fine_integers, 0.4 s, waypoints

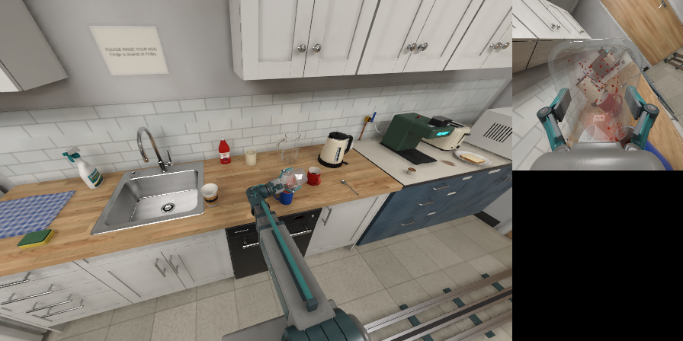R 623 -206 192, 13 -97 19, -71 -22 -67, 88. Camera 39 149 748, 76 -20 -61, -25 -97 0
62286,-20569,19184,7884,-15356,19646,8779

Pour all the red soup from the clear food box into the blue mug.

62330,-20402,19245,7800,-15143,19770,6695
